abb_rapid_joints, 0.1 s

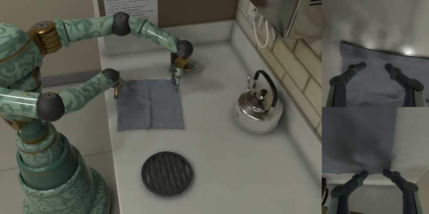R joints 91 -19 -105 74 107 -39 -126, 264 296 18, -22 60 -77, -88 -46 -11, 19, tips 0 -15 97, 0 15 97. L joints 101 54 -117 50 -66 85 -53, 439 408 19, -13 -13 -98, 71 -71 0, 25, tips 0 18 96, 0 -17 96. Torso joints 371. Camera 899 -394 868, -37 57 -73, 84 54 0
T_ROB_R: MoveAbsJ [90.8,-19.2,-104.7,73.9,107.2,-38.5,-126.4], vmax, fine, tool0;
T_ROB_R: g_MoveTo 18.9;
T_ROB_R: Set_thumb [0.0,-15.0,96.7];
T_ROB_R: Set_index [0.0,14.7,97.0];
T_ROB_L: MoveAbsJ [101.1,54.1,-117.0,50.3,-66.3,84.5,-52.8], vmax, fine, tool0;
T_ROB_L: g_MoveTo 24.8;
T_ROB_L: Set_thumb [0.0,18.3,96.1];
T_ROB_L: Set_index [0.0,-17.4,96.4];
Set_torso [370.7];

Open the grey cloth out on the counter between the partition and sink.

T_ROB_R: MoveAbsJ [96.0,-17.4,-100.7,77.0,108.5,-43.2,-124.3], vmax, fine, tool0;
T_ROB_R: g_MoveTo 30.5;
T_ROB_R: Set_thumb [0.0,-18.4,96.6];
T_ROB_R: Set_index [0.0,21.5,97.3];
T_ROB_L: MoveAbsJ [106.4,54.7,-116.5,52.8,-67.5,89.2,-50.1], vmax, fine, tool0;
T_ROB_L: g_MoveTo 0.0;
T_ROB_L: Set_thumb [0.0,11.9,94.4];
T_ROB_L: Set_index [0.0,-8.4,93.2];
